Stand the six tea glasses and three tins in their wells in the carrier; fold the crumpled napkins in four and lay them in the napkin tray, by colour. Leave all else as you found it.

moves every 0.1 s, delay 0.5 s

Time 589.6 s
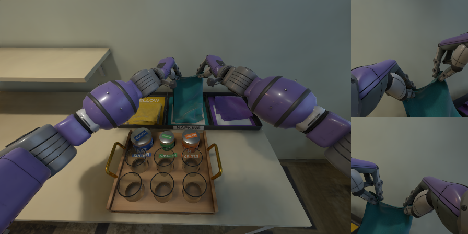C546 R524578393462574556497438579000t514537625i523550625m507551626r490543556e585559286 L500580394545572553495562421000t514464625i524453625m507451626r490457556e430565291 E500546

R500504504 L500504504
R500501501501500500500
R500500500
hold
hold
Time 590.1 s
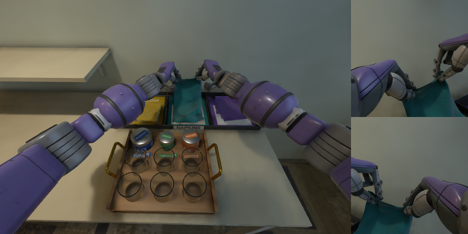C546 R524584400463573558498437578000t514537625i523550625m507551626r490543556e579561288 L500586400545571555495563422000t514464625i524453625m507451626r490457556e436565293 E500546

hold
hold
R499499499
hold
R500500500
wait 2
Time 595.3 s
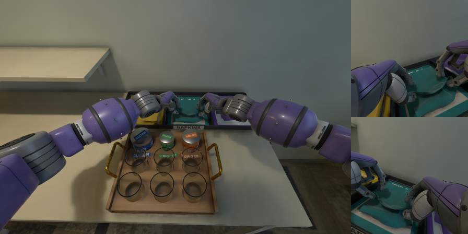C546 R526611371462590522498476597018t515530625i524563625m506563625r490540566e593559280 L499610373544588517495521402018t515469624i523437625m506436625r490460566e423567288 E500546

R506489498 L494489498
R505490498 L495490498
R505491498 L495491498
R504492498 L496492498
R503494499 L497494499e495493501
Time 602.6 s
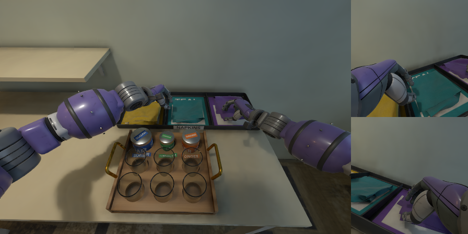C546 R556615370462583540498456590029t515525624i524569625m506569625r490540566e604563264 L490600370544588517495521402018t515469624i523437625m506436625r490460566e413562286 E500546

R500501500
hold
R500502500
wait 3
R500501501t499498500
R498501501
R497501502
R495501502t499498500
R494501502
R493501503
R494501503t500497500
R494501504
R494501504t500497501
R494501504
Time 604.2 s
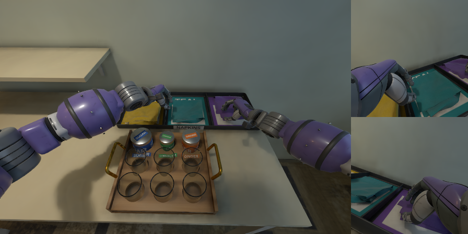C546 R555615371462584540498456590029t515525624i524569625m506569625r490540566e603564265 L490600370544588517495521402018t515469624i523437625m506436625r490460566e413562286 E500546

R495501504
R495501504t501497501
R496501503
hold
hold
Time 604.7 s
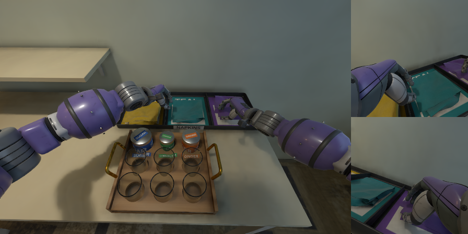C546 R551615372462584540498456590029t514525624i524569625m506569625r490540566e601565267 L490600370544588517495521402018t515469624i523437625m506436625r490460566e413562286 E500546

R499500501 L500499500t500501500i500499500m500499500
R499493500 L498493500t500502500i500498500m500498500
R500484500t500497500i500501500m500501500 L496486499t500504500i500497500m500497500
R502474499501500500500t500500499 L494479498t500505500i500495500m500496500
R503469496t500500499i500502500m500502500 L493473497t500503500i500497500m500498500
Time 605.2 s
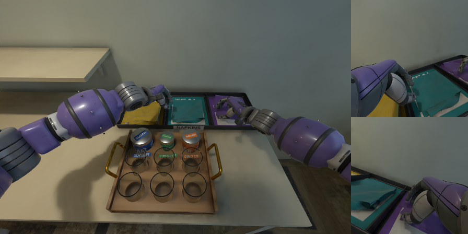C546 R550615374462584540498456590030t515524625i524569625m506569625r490540566e600565268 L490600370544588517495521402018t515469624i523437625m506436625r490460566e413562286 E500546

R505467493502500500500t500497500i500505500m500505500 L492470496501500500500t500507500i500493500m500494500
R507467491503500500500t500498500i500503500m500503500 L489471495502500500500t500503500i500497500m500497500
R507468489503500500500t500493500i500507500m500507500 L488472493505500500500t500507500i500493500m500493500
R507468489503500500500t500498500i500502500m500502500 L487474491507500500500t500502500i500498500m500498500e482491490
R508468488502500500500t500493500i500506500m500506500 L485475489508500500500t500507500i500493500m500493500e480491488
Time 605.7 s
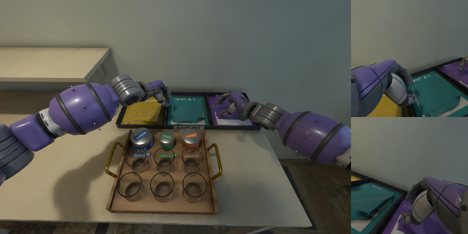C546 R550605373462583541498456590033t515522624i524570625m506570625r490540566e604560267 L488591369544588517495522403027t515474624i523432625m506432625r490460566e410558286 E500546

R508467488502500500500t500498500i500502500m500502500 L485475489509500500500t500502500i500498500m500498500
R508468487503499500500t500493500i500507500m500507500 L486475489509500500500t500507500i500494500m500493500
R507468487504499500500t500498500i500502500m500502500 L487475489508501499500t500502500i500498500m500498500
R507469487504500500500t500494500i500506500m500506500 L488474489507501499500t500507500i500493500m500493500
R507469486504500500500t500498500i500502500m500502500e510482485 L488472488507500500500t500502500i500498500m500498500
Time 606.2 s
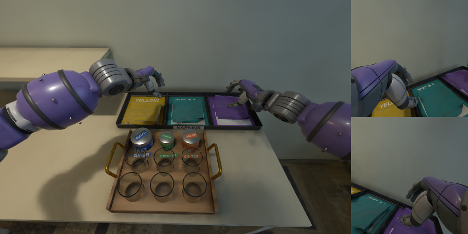C546 R554589368463581545498451587045t515517624i524577625m506577625r490540566e610554262 L482577366544587525495530405040t515480624i524426625m506426625r490460566e403554283 E500546

R507469485504500500500t500493500i500507500m500507500 L489472488507500500500t500507500i500494500m500494500
R507469485504500500500t500498500i500502500m500502500 L491473488506500500500t500502500i500499500m500499500
R506470485504500500500t500493500i500506500m500506500 L492474489506500500500t500507500i500494500m500494500
R506470485504499500500t500497500i500502500m500502500 L492474489506500500500t500502500i500498500m500498500
R505474487503499500500t500492500i500507500m500507500 L493477490505500500500t500507500i500493500m500493500
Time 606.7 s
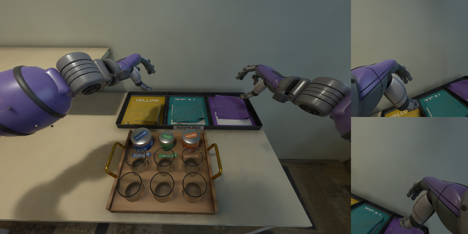C546 R558569360463578551498445583060t515510624i524584625m506585626r490540566e618543253 L474561359544581539495546411056t515488624i524417625m507417625r490460566e392549274 E500546

R505478489503500501500t500497500i500503500m500503500 L494480492505500500500t500502500i500498500m500498500e492490493
R504482492t500493500i500507500m500507500 L495484494504500500500t500507500i500493500m500493500
R503487494502500500500t500490499i500509500m500511500 L496489495502500500500t500511500i500490500m500490500
R502493497t500489499m500512500 L498494497t500515498i500487499m500485500
Ri500506499 L500498500501500500500i500491499
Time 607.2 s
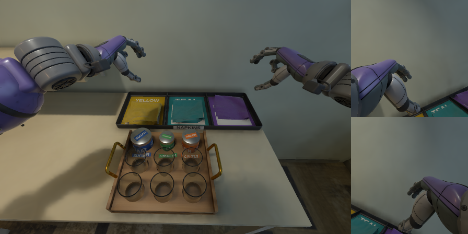C546 R562553353463574556498439579074t515502625i524591626m507591626r490540566e622535244 L469547354544576548495556417068t515495624i524412625m507412625r490460566e387545269 E500546

Ri500504499
Li500498500
hold
hold
hold
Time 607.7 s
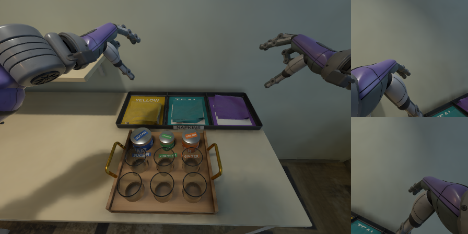C546 R563546350463572558498437577096t515489623i524603625m507606626r490540566e623533240 L468541352544573552495559420096t515511623i524396625m507395626r490460566e385542267 E500546

hold
hold
hold
hold
hold
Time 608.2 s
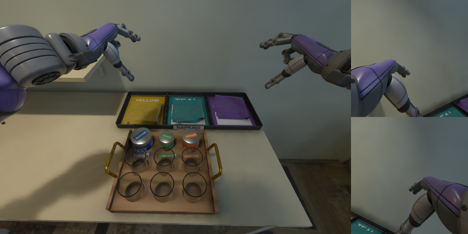C546 R563546350463572558498437577096t515488623i524606624m507606626r490540566e623533240 L468541352544573552495560420096t515512623i524396625m507394625r490460566e385542267 E500546

hold
hold
hold
hold
hold
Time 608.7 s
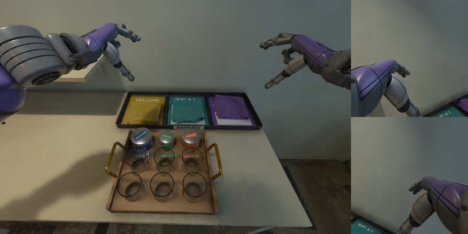C546 R563546350463572558498437577096t515488623i524606624m507606626r490540566e623533240 L468541352544573552495560420096t515512623i524396625m507394625r490460566e385542267 E500546

done
